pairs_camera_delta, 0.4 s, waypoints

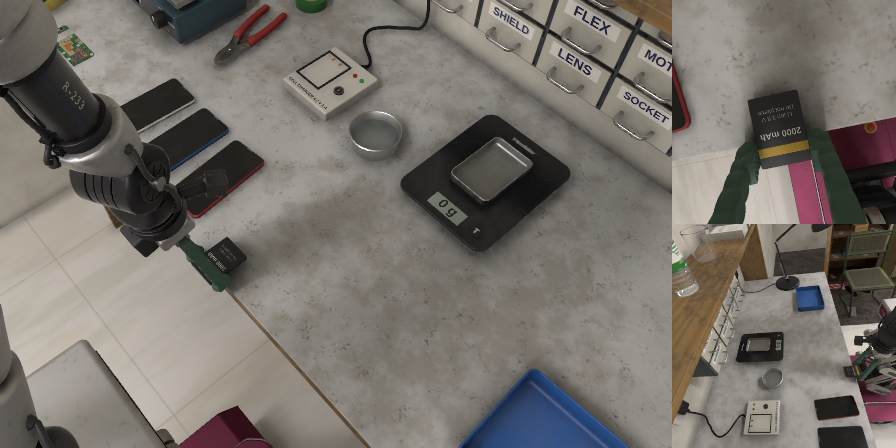R -178 58 893, 15 42 90, 67 63 -41, 45. Camera 808, 0 -54 -84

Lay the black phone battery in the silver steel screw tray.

position x=+150 y=-46 z=+3 rotation rx=+0.4 ry=-13.7 rz=-22.5 grip=-6
